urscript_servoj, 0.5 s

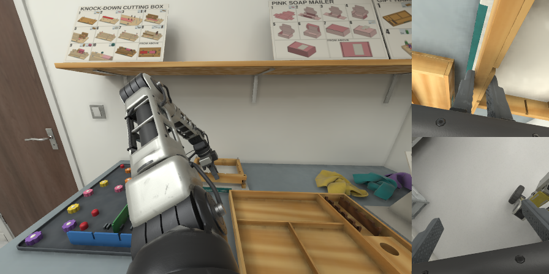R joints 146 53 -123 120 -51 116 -169, 272 -289 252, -32 -34 -88, -73 68 0, 110. L joints 28 130 -81 93 -12 44 93, 201 627 81, 43 -11 -90, 25 97 0, 17. Torso joints 389. Base. Head 80 18. Camera 57 92 446, 17 94 -31, 98 -17 0
servoj([2.5419, 0.9286, -2.1442, 2.0946, -0.8912, 2.0172, -2.9491]) # right
rq_move(0) # right
servoj([0.4920, 2.2643, -1.4167, 1.6239, -0.2151, 0.7725, 1.6186]) # left
rq_move(215) # left
set_torso([0.389])
set_base([0.000, 0.000, 0.0000])
set_head([1.3955, 0.3124])

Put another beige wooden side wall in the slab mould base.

servoj([0.4965, 2.2506, -1.4308, 1.6225, -0.2135, 0.7581, 1.6126]) # left
rq_move(230) # left
set_base([0.000, 0.000, 0.0002])
set_head([1.3941, 0.3124])
